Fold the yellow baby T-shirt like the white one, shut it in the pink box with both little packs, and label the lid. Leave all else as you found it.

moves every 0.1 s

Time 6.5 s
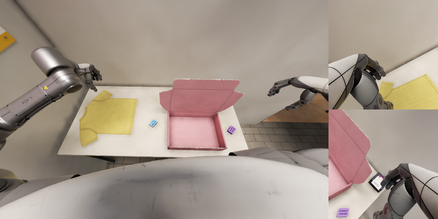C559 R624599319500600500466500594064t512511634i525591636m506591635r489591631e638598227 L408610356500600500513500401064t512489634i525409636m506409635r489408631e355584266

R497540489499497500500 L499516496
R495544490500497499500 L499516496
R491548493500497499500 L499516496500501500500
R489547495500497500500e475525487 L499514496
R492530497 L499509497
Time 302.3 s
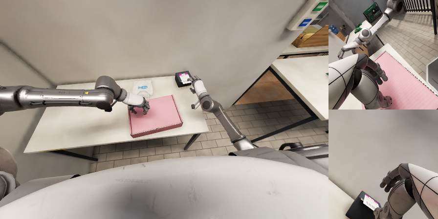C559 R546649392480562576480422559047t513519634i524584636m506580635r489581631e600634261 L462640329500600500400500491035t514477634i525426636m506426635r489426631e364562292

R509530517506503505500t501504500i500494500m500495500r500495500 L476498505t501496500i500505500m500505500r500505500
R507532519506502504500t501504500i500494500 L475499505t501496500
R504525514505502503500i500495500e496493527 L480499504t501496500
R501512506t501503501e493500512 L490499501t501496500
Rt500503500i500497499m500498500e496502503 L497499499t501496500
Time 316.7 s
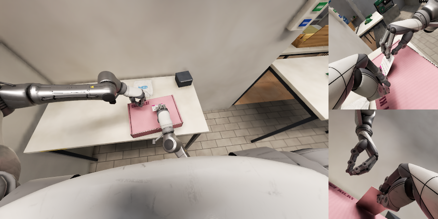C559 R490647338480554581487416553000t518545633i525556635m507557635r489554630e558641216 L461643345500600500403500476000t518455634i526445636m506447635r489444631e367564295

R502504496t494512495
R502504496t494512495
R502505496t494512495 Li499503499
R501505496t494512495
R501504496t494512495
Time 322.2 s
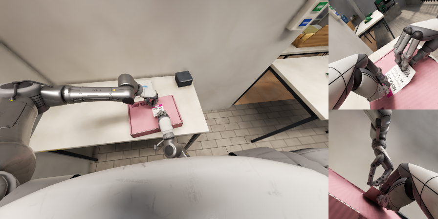C559 R491655333480555581487416553000t518545633i525556635m507557635r489554630e565641217 L479651350500600500403500475000t518455634i525445635m506447635r489444631e381575305

Rt494512495 L505502500
Rt494512496 L505503500
Rt494512496 L505503500
Rt494512496 L505503500
Rt494512495 L505503500
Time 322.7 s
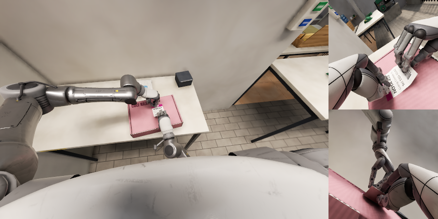C559 R491655333480554581487416553000t518545634i525556635m507557635r489554630e565641217 L482653350500600500403500475000t518455634i525445635m506447635r489444631e383577306

Rt494512495 L505503500
Rt494512495 L505503500
Rt494512495 L505503500
Rt494512495 L504504500
Rt494512495 L504504500
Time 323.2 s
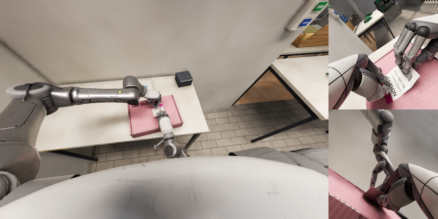C559 R491655333480555581487416553000t518545633i525556635m507557635r489554630e565641217 L484655351500600500403500475000t518455634i525445635m506447635r489444631e385579307

Rt494512496 L504504500
Rt494512496 L505503500
Rt494513495 L505504500
Rt494513495 L504504500
Rt494512495
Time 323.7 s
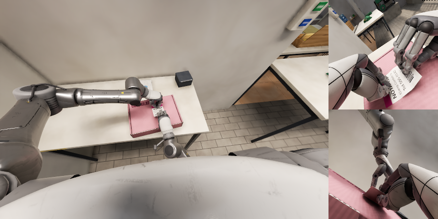C559 R491655333480555581487416553000t518545633i525556635m507557635r489554630e565641217 L486658351500600500403500475000t518455634i525445635m506447635r489444631e387581307

Rt494512495
Rt494512495
Rt494512495
Rt494512495
Rt494512495 L501500499
Rt494512496 L501502499
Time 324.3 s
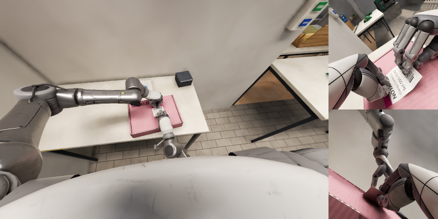C559 R491655333480554581487416553000t518545633i525556635m507557635r489554630e565641217 L486658351500600500403500475000t518455634i525445635m506447635r489444631e387582307

Rt494512496 L501503499
Rt494513495 L500503499
Rt494513495 Lt501492497i499505498m500501499
Rt494513495 L500502499t502481493i497511496m500504498
Rt494512495 Lt503471486i496517492m499507496
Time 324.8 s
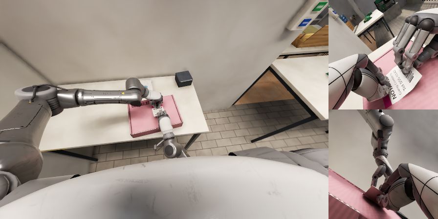C559 R491655333480554581487416553000t518545633i525556635m507557635r489554630e565641217 L486658352501600500403501475000t518454633i525446635m506447634r489444631e388582308

Rt494512495 Lt503472486m499507496
Rt494512495 Lt503472487
Rt494513495 Lt503473486
Rt494513495 Lt503473487
Rt494513495 Lt503473487
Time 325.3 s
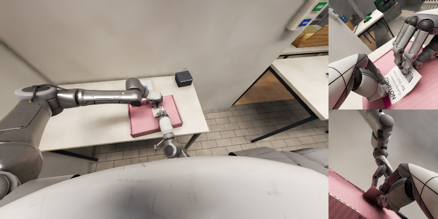C559 R491655333480554581487416553000t518545633i525556635m507557635r489554630e565641217 L486658351501600500403501475000t518453633i520444636m505449633r489444631e388582308

Rt495509497i499493498m500497499 Lt503473487
Rt498503499i500498499m500499499 Lt504481491i501514494m501502499
R501498499t500499500i500501500m500501500 Lt502489495i503509496m501500500
R501497499r500501500 Lt500499499i503503499m501498502
Rt500499500i500501500m500501500r500502500 Lt500502499i501502499m500498501
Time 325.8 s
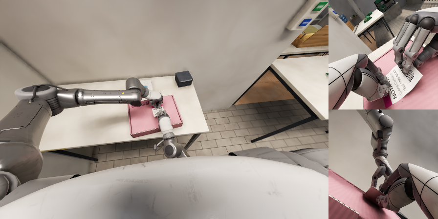C559 R491655333480555581487416553000t517544633i525558636m507558635r489554630e565641216 L486658352501600500403501475000t518454633i525445635m506448634r489444631e388582307

R500498499t500499500i500501500m500501500 Li500501500
R501498499t499497500i500503500m500503500r500504500 L500502498
R501498497t499492500i500508500m500507500r500509501 L500503498t500499500
R502498494t499496500i500503500m500502500r500505501
R502497491t499494500i500504500m500503500r500506501
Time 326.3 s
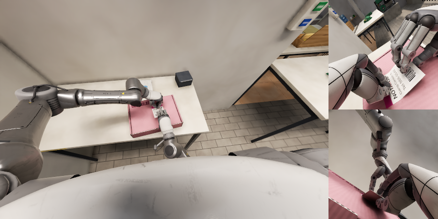C559 R491654333480555581487416553009t516537634i525563636m507563635r489561631e565641216 L486659351501600500403501475000t517457633i525446635m506447634r489444631e388582307

R503497488t499496500i500502500m500502500e503496491
R503497487t499492500i500505500m500506500r500506500e503496490
R503496487t499496500i500502500m500503501r500503500e504496490
R504496487t499495500i500504500m500504501r500505500e504496489
R504495487t500497499e504496489 L499502500
